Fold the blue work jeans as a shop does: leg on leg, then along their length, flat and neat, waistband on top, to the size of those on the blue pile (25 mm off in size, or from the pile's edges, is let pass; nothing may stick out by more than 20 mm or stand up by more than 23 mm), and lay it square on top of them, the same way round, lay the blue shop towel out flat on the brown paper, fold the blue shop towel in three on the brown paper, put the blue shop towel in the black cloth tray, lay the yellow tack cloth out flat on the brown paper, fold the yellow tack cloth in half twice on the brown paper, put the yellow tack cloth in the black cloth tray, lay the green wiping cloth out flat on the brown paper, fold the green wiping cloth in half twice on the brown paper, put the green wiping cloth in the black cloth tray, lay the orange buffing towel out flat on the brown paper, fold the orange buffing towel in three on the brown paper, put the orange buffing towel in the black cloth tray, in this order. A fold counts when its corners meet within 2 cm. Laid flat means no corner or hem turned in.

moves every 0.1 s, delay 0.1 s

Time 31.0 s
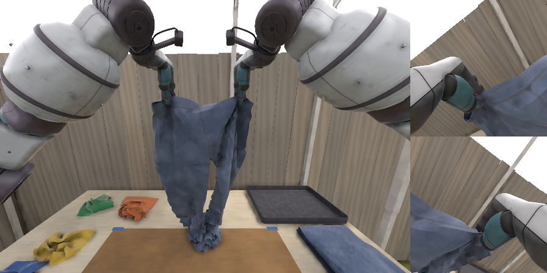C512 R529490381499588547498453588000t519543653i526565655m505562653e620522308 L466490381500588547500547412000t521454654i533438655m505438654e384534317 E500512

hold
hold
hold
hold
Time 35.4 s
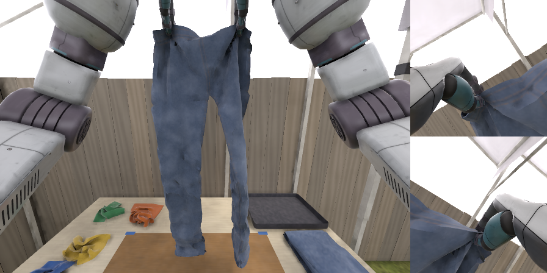C512 R529426399501572569500431572000t519543653i526565655m505562653e585504326 L465426398500572569500569428000t521454654i533438655m505438654e415507329 E500512

R501500502502500500500
hold
R500497498 L500497498
L500497496501500500500
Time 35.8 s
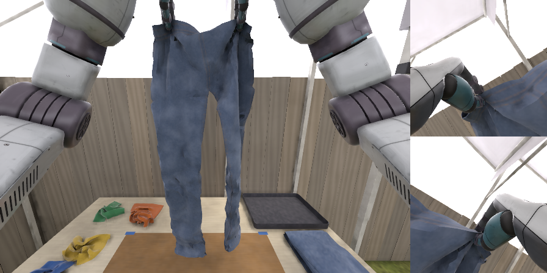C512 R530424399501571571500429571000t519543653i526565655m505562653e585503325 L465424398500571570500570429000t521454654i533438655m505438654e415505328 E500512

hold
hold
hold
hold
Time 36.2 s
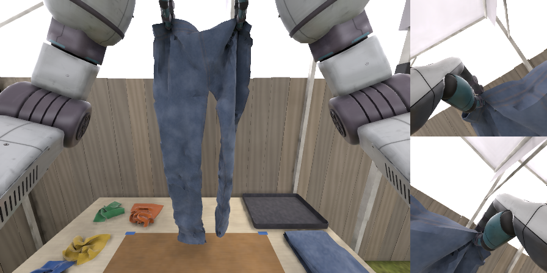C512 R529423398501570571500429570000t519543653i526565655m505562653e585503326 L465423398500570571500571430000t521454654i533438655m505438654e415506329 E500512

hold
hold
hold
hold
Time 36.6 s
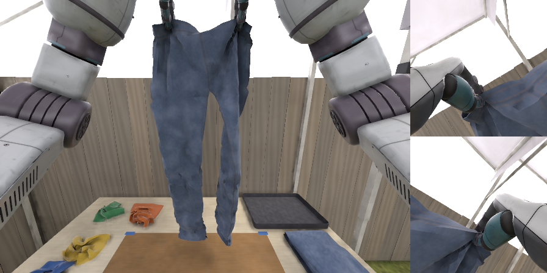C512 R529424398501571571500429571000t519543653i526565655m505562653e585503325 L465423398500571571500571429000t521454654i533438655m505438654e415506328 E500512

hold
hold
hold
hold
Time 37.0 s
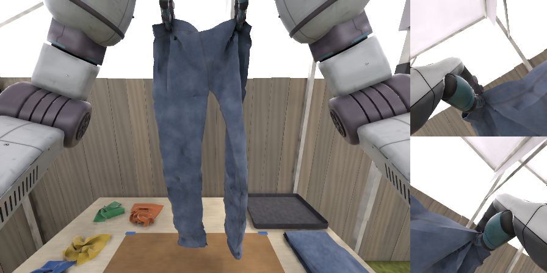C512 R529424398501570571500429570000t519543653i526565655m505562653e585503326 L465423398500571571500571429000t521454654i533438655m505438654e415506329 E500512

hold
hold
hold
hold
